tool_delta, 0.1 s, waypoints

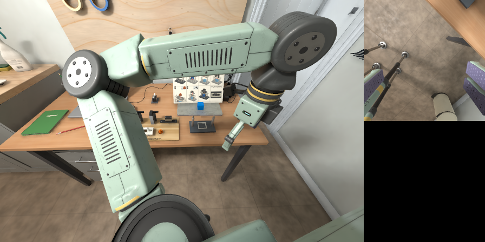R 171 292 229, 0 100 4, 74 -3 67, 120. Base. Camera 553, 0 71 71, 100 0 0

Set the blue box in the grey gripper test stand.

R573552534491511516500 B501500500
